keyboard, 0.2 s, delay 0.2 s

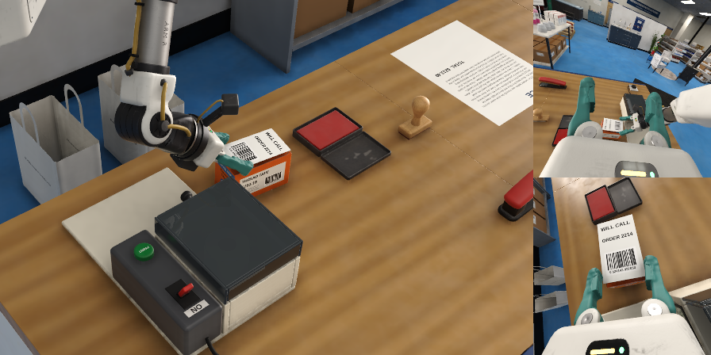R 8 862 929, 65 64 41, 53 0 -85, 58. L 25 540 1106, 49 7 -87, -87 -5 -50, 72. Camera 951, 5 70 71, 100 -7 0

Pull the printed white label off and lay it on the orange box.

R> a1 f2 w1 x9
